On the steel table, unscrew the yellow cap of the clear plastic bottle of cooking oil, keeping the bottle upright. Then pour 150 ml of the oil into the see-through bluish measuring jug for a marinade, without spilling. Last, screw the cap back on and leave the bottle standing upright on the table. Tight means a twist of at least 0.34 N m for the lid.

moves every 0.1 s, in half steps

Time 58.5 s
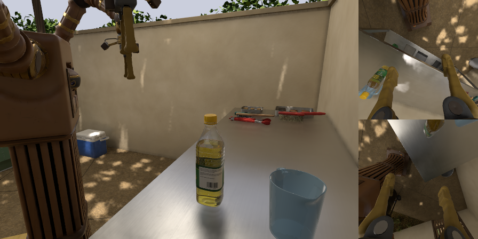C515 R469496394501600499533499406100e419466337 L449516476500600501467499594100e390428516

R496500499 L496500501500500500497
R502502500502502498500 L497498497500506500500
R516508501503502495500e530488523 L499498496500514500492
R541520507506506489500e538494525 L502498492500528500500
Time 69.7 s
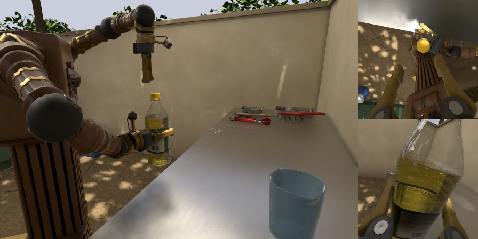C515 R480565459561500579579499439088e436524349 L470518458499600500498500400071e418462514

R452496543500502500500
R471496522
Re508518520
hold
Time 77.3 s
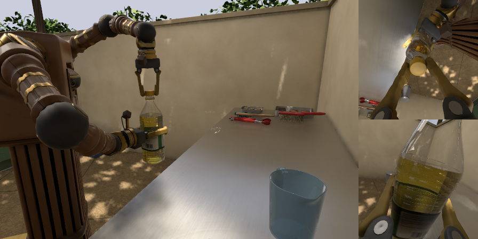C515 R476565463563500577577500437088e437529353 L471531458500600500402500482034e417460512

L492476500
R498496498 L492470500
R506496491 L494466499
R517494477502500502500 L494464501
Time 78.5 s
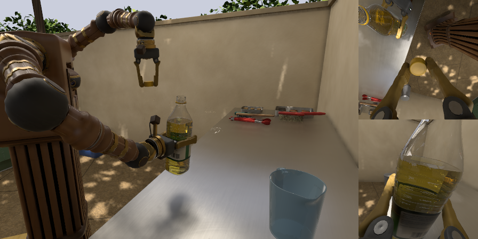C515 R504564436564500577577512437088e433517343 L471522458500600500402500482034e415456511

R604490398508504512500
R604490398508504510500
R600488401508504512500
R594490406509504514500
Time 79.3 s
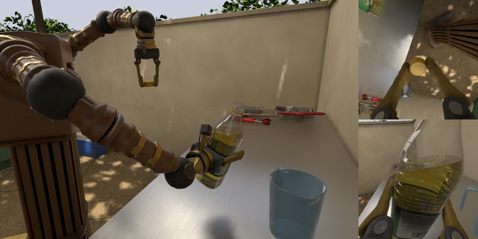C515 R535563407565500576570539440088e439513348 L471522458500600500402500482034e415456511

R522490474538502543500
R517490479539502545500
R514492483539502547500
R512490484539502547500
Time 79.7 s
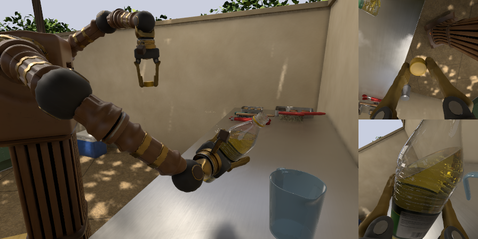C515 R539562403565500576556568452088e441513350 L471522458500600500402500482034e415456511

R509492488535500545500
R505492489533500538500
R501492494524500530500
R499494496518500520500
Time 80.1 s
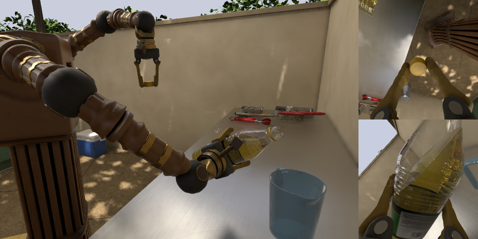C515 R541562402565500576539586466088e443513352 L471522458500600500402500482034e415456511

R496494499510500512500
hold
R492492500
hold
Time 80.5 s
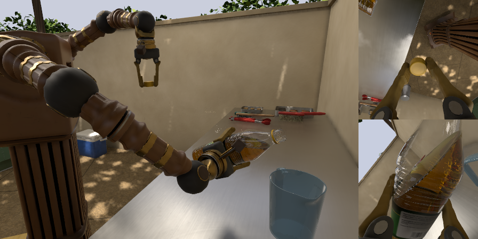C515 R542562402565500576537588469088e444513353 L471522458500600500402500482034e415456511

R492492500502500502500
R492494500
hold
hold
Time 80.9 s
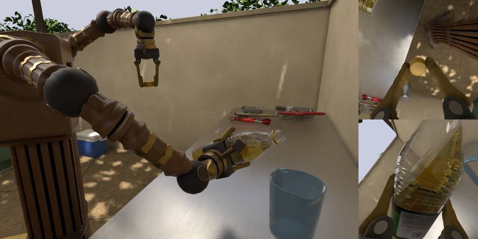C515 R542562401565500576536588469088e444513353 L471522458500600500402500482034e415456511

hold
hold
L491498502
hold
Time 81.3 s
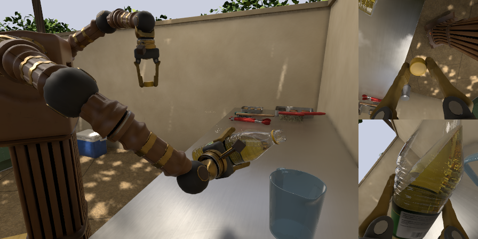C515 R541562401565500576536588469088e444513353 L471522458500600500402500482034e415456511

hold
hold
R492492500503500505500
R492492498505502507500
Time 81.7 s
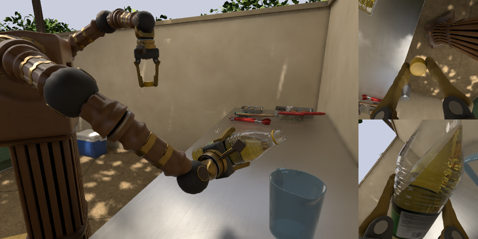C515 R541562401565500576535588470088e444513353 L471522458500600500402500482034e415456512

R493492496510502512500
R493492494513502517500
R495492495516502520500e520522531
R495492495518502522500e520522529
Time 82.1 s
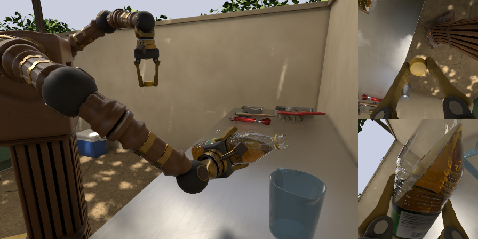C515 R542562401566500575527593476088e443512352 L471522458500600500402500482034e415456512

R493494494518502522500e520520529
R493494496516502520500
R492490498515502518500
R494488499511500515500
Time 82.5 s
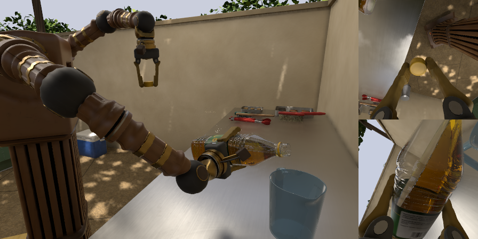C515 R542562400566500575517597485088e443512352 L471522458500600500402500482034e415456512

R494488501510500512500
R494490501508500510500
R492490500508500510500
R492490500508500510500
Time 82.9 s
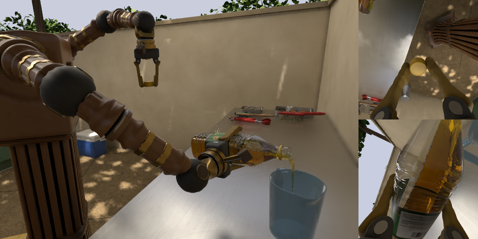C515 R542561400566500575511599490088e443512352 L471522458500600500402500482034e415456512

hold
R492492500503500505500
hold
hold
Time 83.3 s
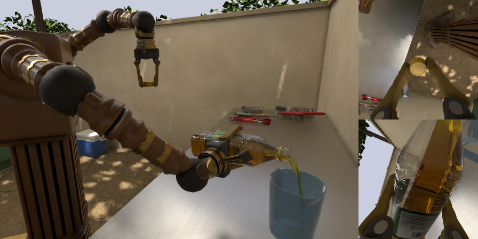C515 R542561400566500575509599492088e443511351 L471522458500600500402500482034e415456512

hold
hold
hold
hold
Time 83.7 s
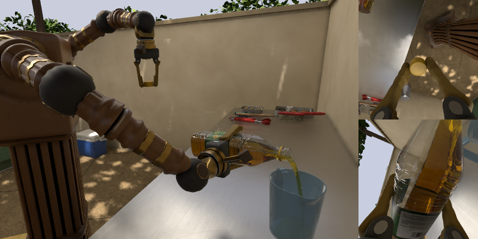C515 R542561400566500575509599491088e443511351 L471522458500600500402500482034e415456512

hold
hold
hold
hold
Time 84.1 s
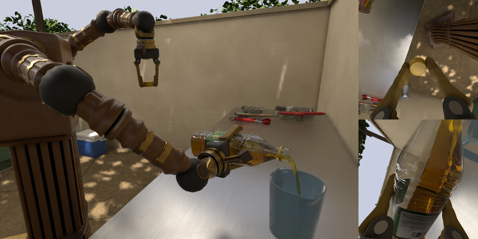C515 R542561400566500575509599491088e443511351 L471522458500600500402500482034e415456512

hold
hold
hold
hold
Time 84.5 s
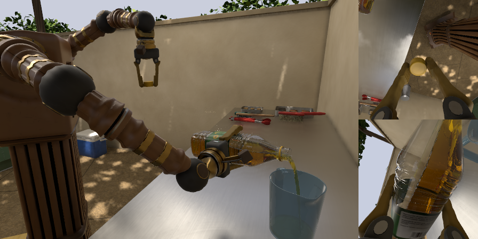C515 R542561400566500575509599491088e443511351 L471522458500600500402500482034e415456512

hold
hold
hold
hold
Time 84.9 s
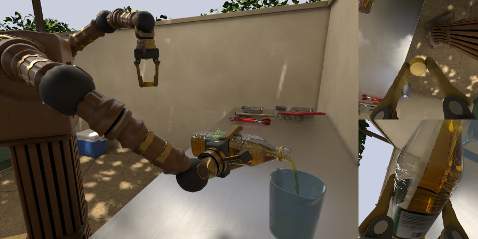C515 R542561400566500575509599491088e443511351 L471522458500600500402500482034e415456512

hold
hold
hold
hold
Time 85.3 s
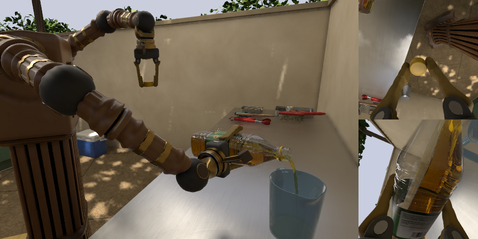C515 R542561400566500575509599491088e443511351 L471522458500600500402500482034e415456512

hold
hold
hold
hold
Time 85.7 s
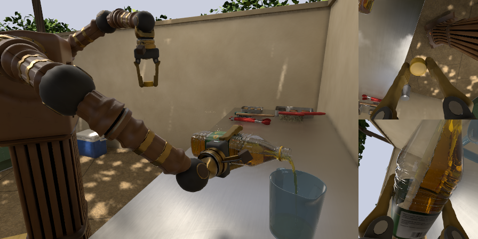C515 R542561400566500575509599491088e443511351 L471522458500600500402500482034e415456512

hold
hold
hold
hold
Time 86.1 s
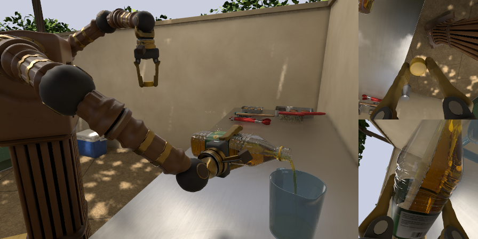C515 R542561400566500575509599491088e443511351 L471522458500600500402500482034e415456512

hold
hold
hold
hold
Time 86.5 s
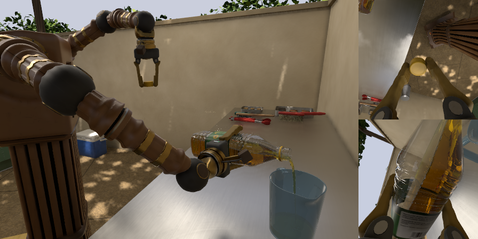C515 R542561400566500575509599491088e443511351 L471522458500600500402500482034e415456512

hold
hold
hold
R494496501498500498500
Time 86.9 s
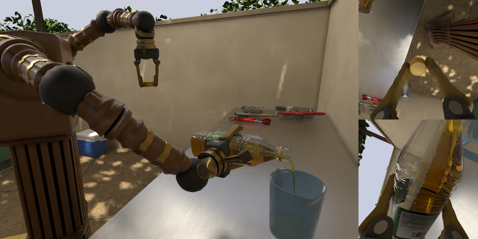C515 R542561400566500575509599491088e443511351 L471522458500600500402500482034e415456512

R494498501493500494500
R492500500487500487500
R492502500480500479500
R489504502474500470500
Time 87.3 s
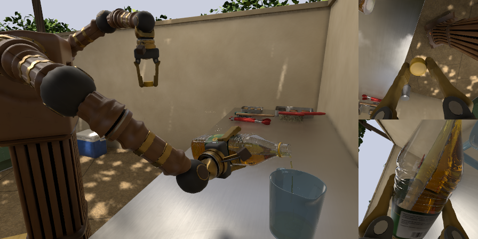C515 R542562400566500575519597483088e443512352 L471522458500600500402500482034e415456512

R489504504469500464500
R486502507464500459500
R483498511462500457500
R479496514460500456500
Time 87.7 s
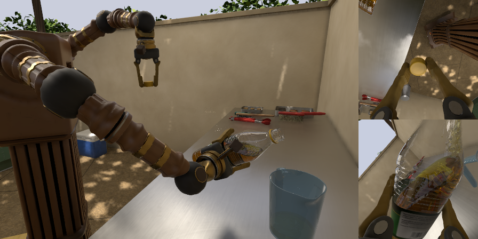C515 R541563401566500575542583463088e443513352 L471522458500600500402500482034e415456512

R476496515460500456500
R474496517458500456500e509520514
R474496517459500454500e509522514
R471498518459500454500
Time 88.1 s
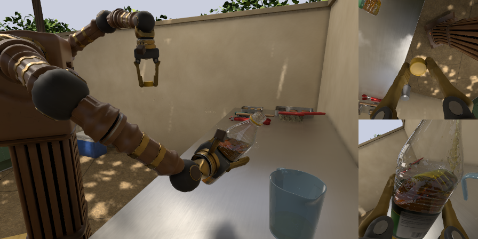C515 R538563404567500575561557445088e440513349 L470522458500600500402500482034e415456512

R466500523460500456500
R456498533465498462500 L494498501
R442496549470498467500
R426498566477498474500
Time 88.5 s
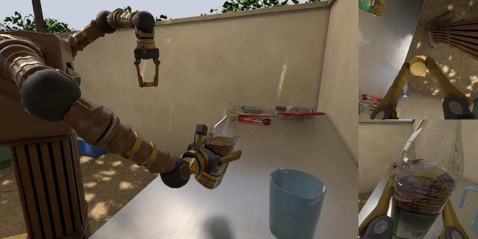C515 R531564410567500575571530436088e438513347 L471522458500600500402500482034e415456512

R411500581482496480500
R397500594487496485500
R388500600490496488500e499526506
R385498606492496490500e502532511
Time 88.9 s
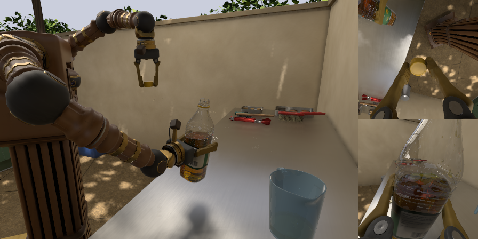C515 R515564425566500575574518435088e434514343 L471523458500600500402500482034e415456512

R383498605492494490500e506536518
R383496605490494490500
R383496605490494490500
R385496606490496490500
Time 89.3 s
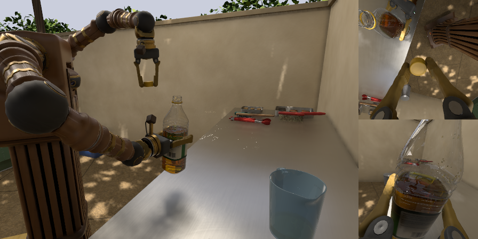C515 R497565443564500576576510436088e432518344 L470522458500600500402500482034e415456512

R385498606492496490500
R395498596492496490500e528554551
R406498584492496490500e526552551
R429496564e521542546
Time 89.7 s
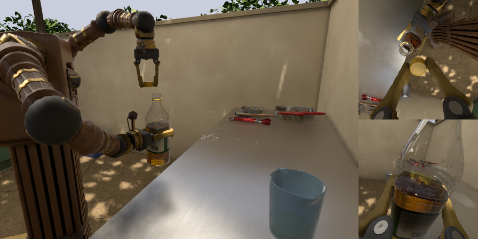C515 R480565459563500577577503437088e435525349 L470523458500600500402500482034e415456512

R447496546495496495500
R468496524
hold
hold
